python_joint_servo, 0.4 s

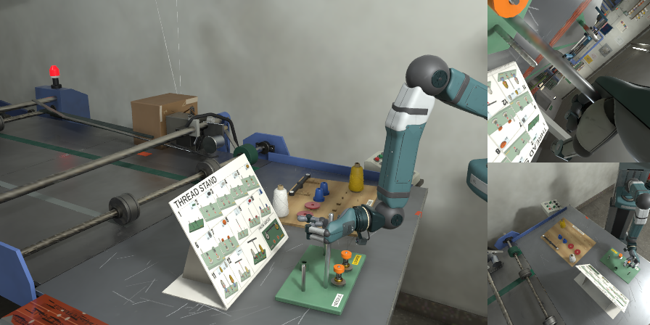R joints -6 55 119 -84 -92, 668 28 185, 86 -52 2, 52 86 -2, 3, tips 10 14 124, 19 29 90, 5 36 68. Torso joints 803. Base. Camera 1010 1162 757, -17 -93 -32, -98 18 -2
arm.servo_j([-0.103, 0.964, 2.074, -1.471, -1.599])
arm.gripper.move(0.003)
arm.move_thumb(0.010, 0.014, 0.124)
arm.move_index(0.019, 0.029, 0.090)
arm.move_middle(0.005, 0.036, 0.068)
torso.move(0.803)
base.move(0.000, 0.000, 0.000)

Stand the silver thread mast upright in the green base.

arm.servo_j([-0.101, 0.958, 2.069, -1.444, -1.600])
arm.gripper.move(0.006)
arm.move_index(0.019, 0.030, 0.084)
arm.move_middle(0.005, 0.041, 0.064)
